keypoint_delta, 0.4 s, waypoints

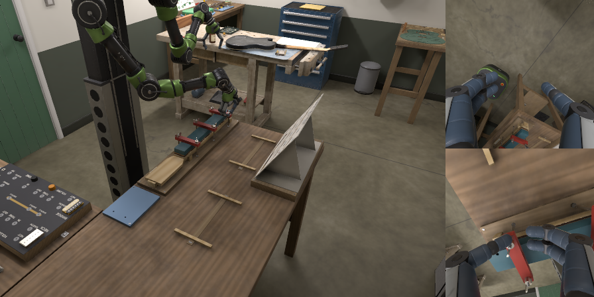R 47 820 1492, 0 100 -1, -68 -1 -74, 20, tips 0 -20 130, 12 17 130, -12 18 130. L -54 641 2074, 0 100 0, 100 0 2, 71, tips 0 45 145, 12 -43 146, -12 -44 146. Base. Camera 1787, 1 57 82, 100 -2 0

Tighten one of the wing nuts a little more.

R491501496490500488507500511t500516489i500500500m500500500 L497499499502499500502500500t500501499i500500500m500500500 B500500500
